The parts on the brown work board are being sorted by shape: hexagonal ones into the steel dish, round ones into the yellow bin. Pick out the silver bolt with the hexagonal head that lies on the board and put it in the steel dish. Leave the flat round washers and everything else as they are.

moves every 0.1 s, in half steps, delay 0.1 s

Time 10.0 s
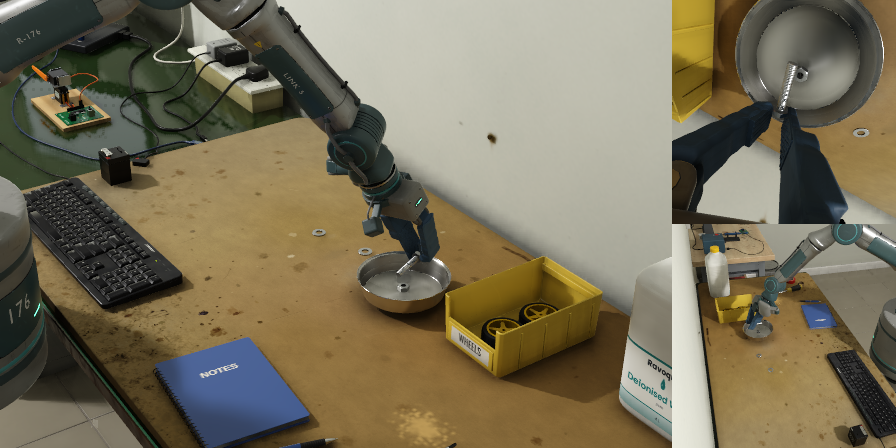C529 R531730639540589520428518566016e440602616

R497532490
R496520496
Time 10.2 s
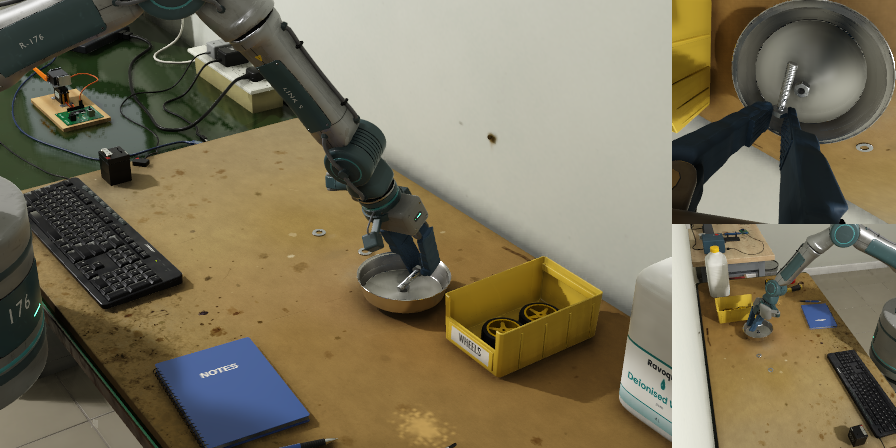C529 R532735637541589519427519566016e442605615

R498510498
R498502498
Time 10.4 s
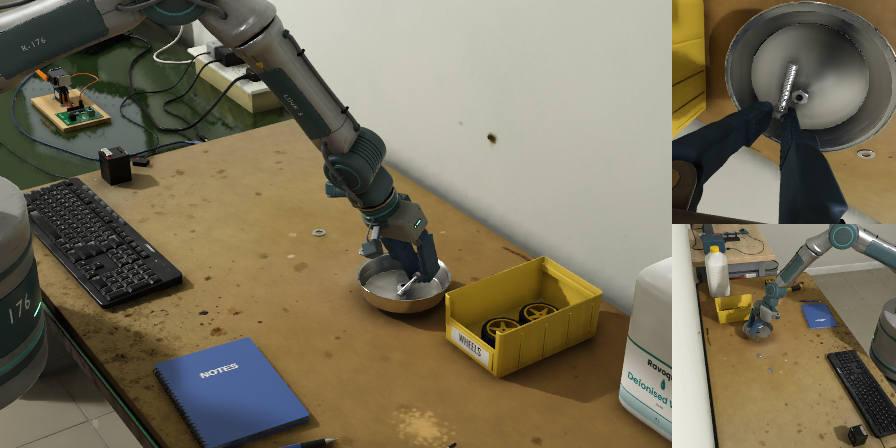C529 R532737637541589519428519566016e443607615

hold
hold
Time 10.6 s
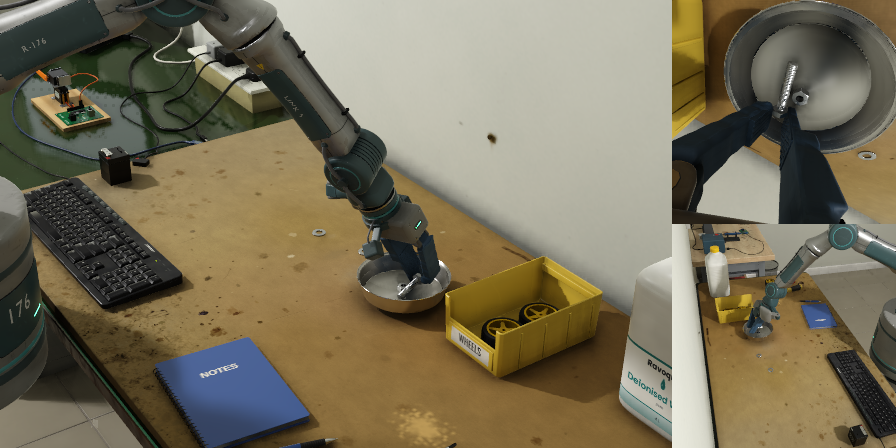C529 R532737637541589519428519566016e443607615

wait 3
R498498502
hold
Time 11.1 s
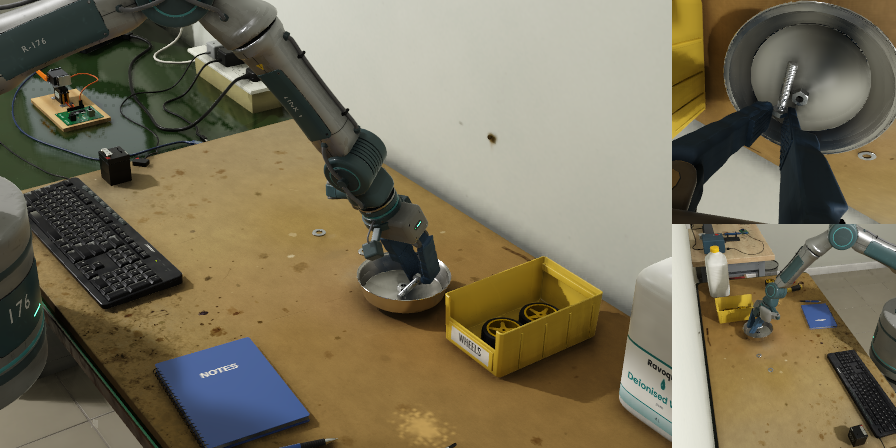C529 R532737637541589519428519566016e443607615

hold
hold
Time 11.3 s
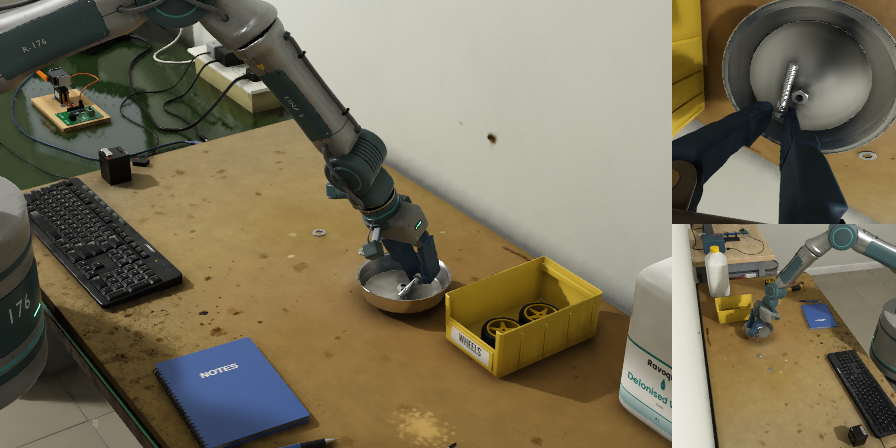C529 R532737637541589519428519566016e443607615

R496496498500500500514
R496496498500500500506
hold
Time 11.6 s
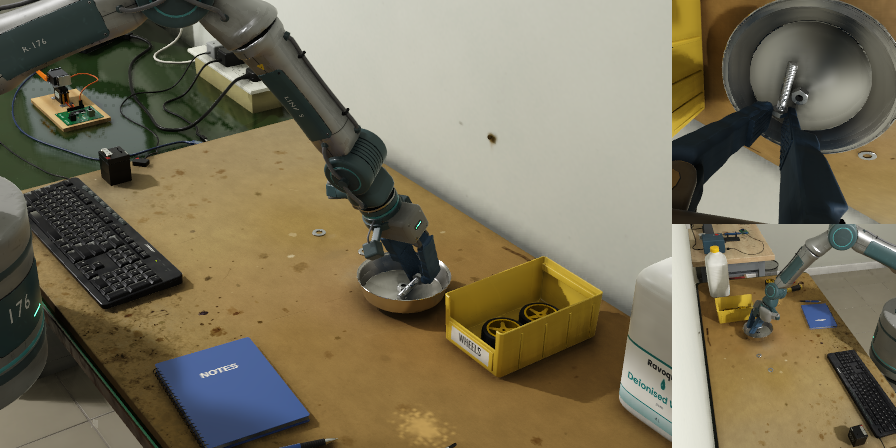C529 R532737637541589519428519566016e443607615

hold
R496492498
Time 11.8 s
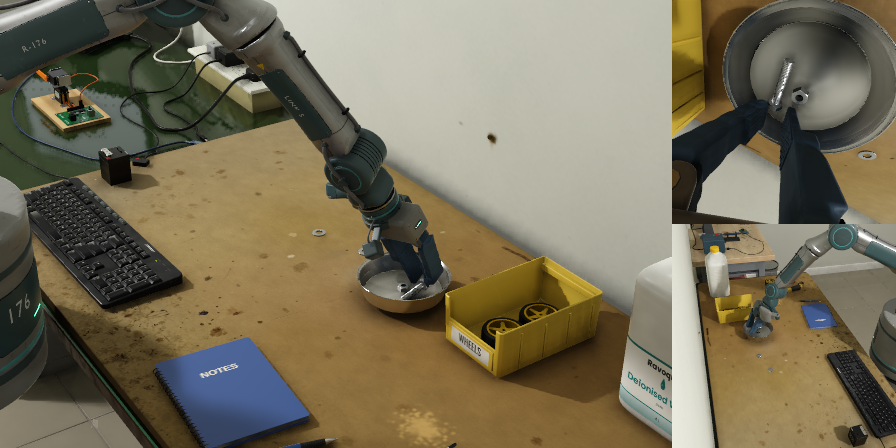C529 R532737637541589519428519566022e443607615

R498480498
R496460498
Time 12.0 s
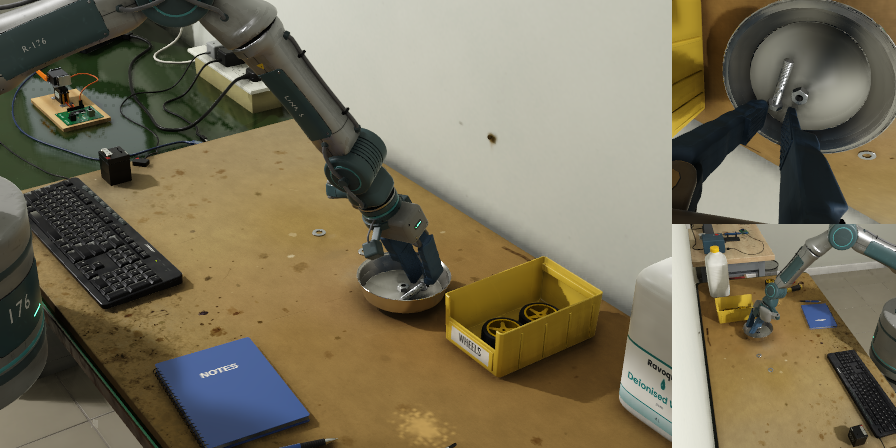C529 R532737637541589519427519566022e443607615

R493442495
R483428492500500498540
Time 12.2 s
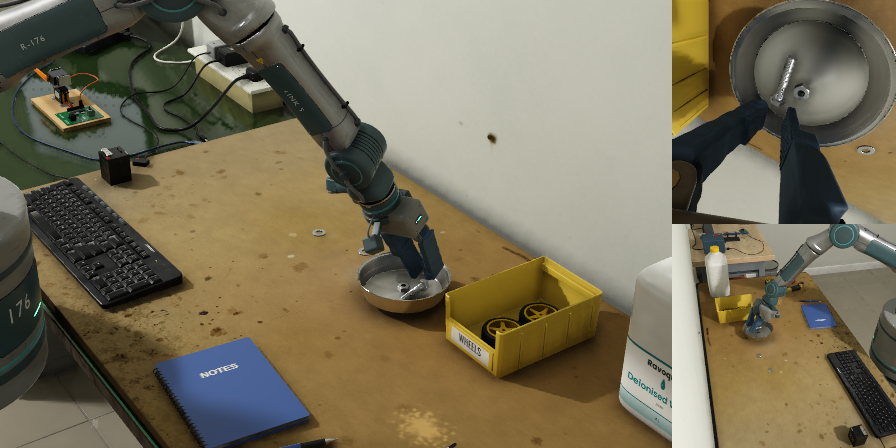C529 R532734637541589519427519566022e442604615

R469418486500500500540
R458416483500500500540
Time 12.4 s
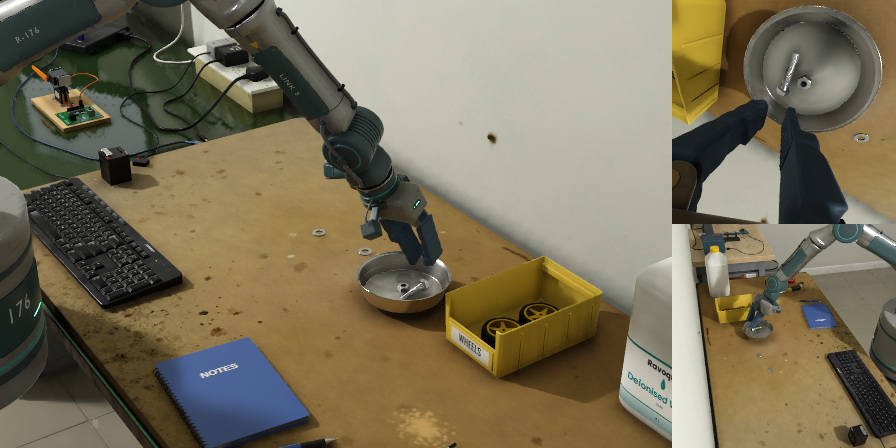C529 R530726636542589519428520566022e439598614

R450424482500500500540
R451440484500498502540
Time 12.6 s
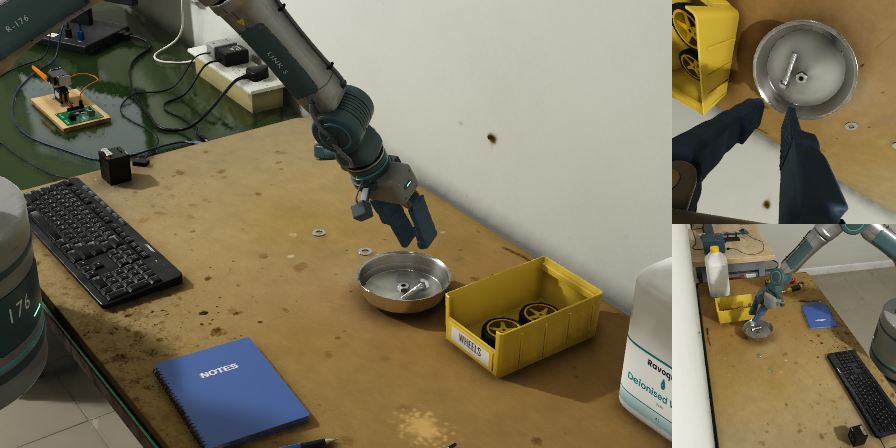C529 R526717635542589519428520566036e434590613

R457456489500498502529
R470472495
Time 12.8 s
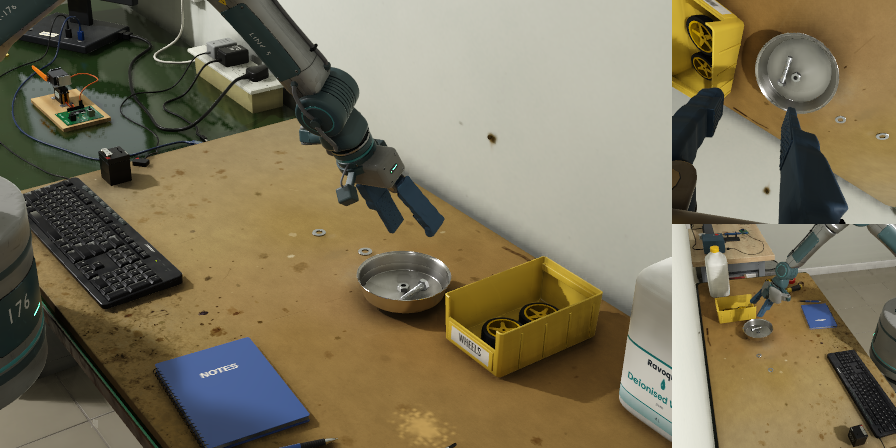C529 R521711633542589519428520566076e430583612

R484486498
hold
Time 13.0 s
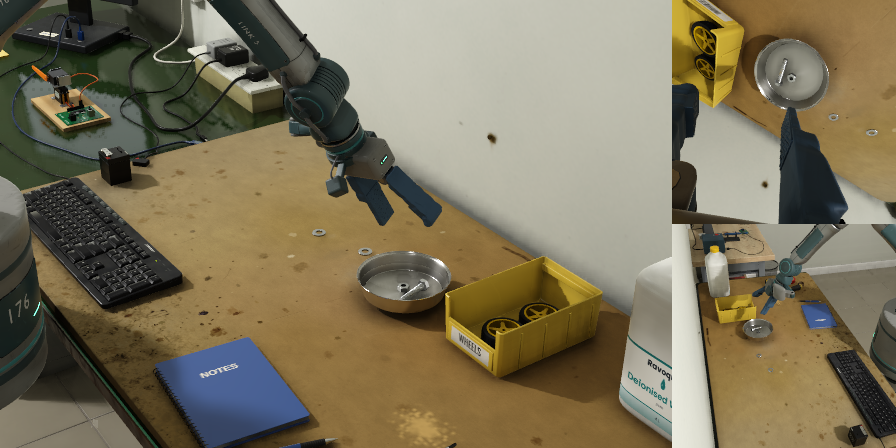C529 R518707632542589519427520566090e427580611

hold
R498498498
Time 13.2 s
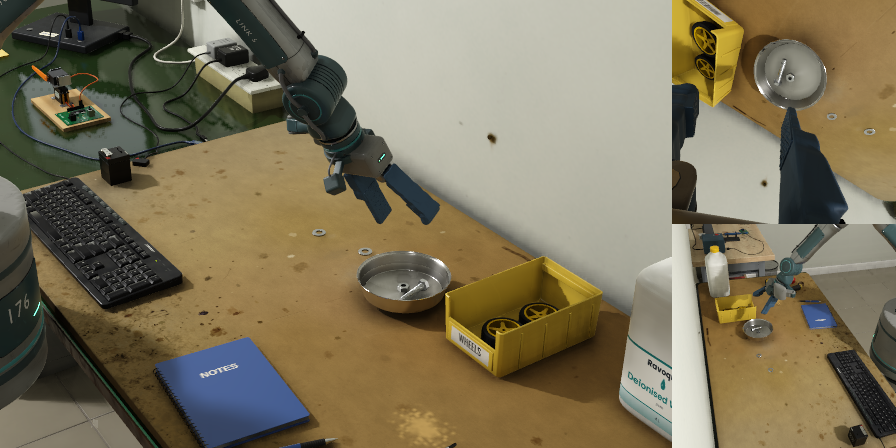C529 R518707633541589519427520566090e427580611

hold
hold
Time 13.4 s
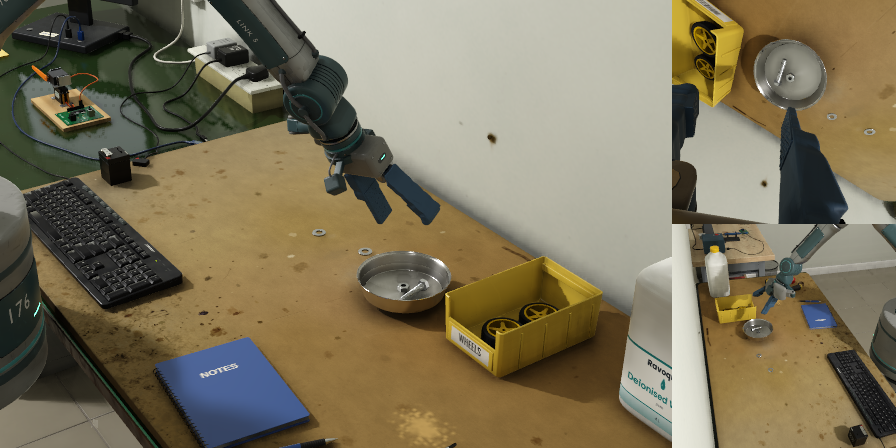C529 R518707632541589519427520566090e427580611

hold
hold
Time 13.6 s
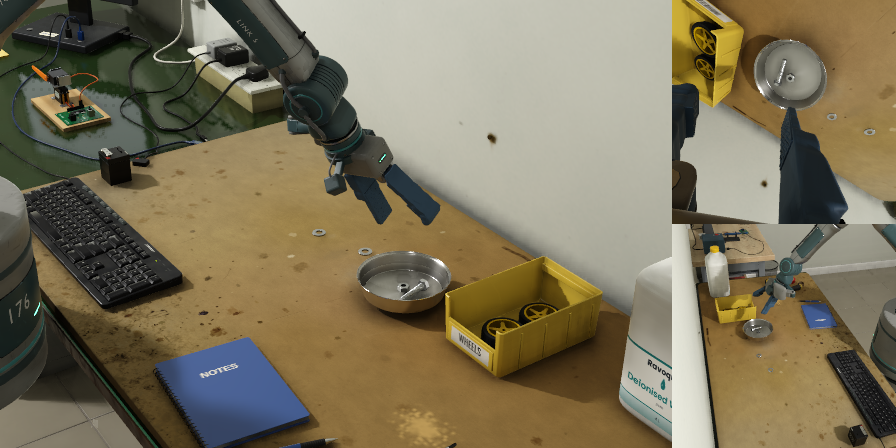C529 R518707632541589519427520566090e427580611

hold
hold
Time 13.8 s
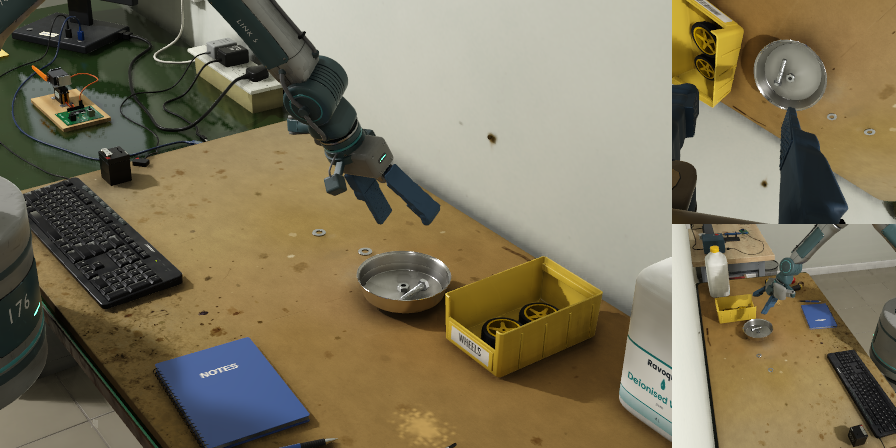C529 R518707632541589519427520566090e427580611

hold
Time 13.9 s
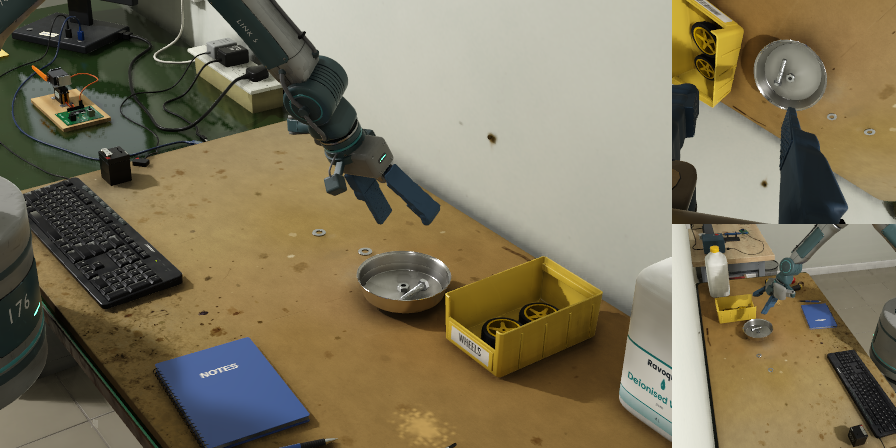C529 R518707632541589519427520566090e427580611

hold
hold
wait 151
done
